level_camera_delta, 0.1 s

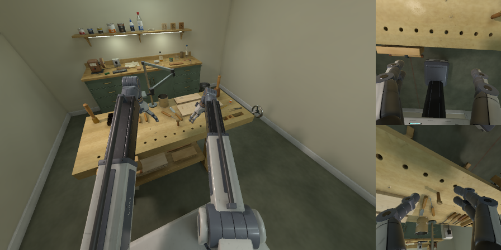R 51 606 712, -33 93 16, -59 -7 -80, 67, tips 0 -46 146, 12 38 147, -12 38 147. L -256 500 545, 0 100 0, 92 0 39, 126, tips 0 75 145, 12 -74 147, -12 -74 147. Camera 771, 0 69 73, 100 0 0

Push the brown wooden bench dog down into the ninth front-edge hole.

R465519530506490506489t500508500i500495500m500495500 L500500500
